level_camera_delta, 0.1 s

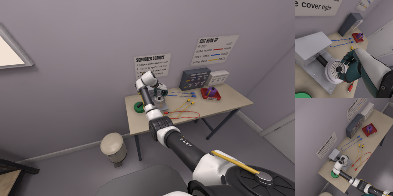R 97 525 583, 1 100 0, 87 -1 49, 35, tips 15 21 125, 21 71 126, 4 71 126, -12 71 122, -27 73 109. Base. Camera 658, 0 70 72, 100 0 0

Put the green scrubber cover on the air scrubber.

R482486496499475500498t500502500i500501500m500500500r500500500l500500500 B500500500
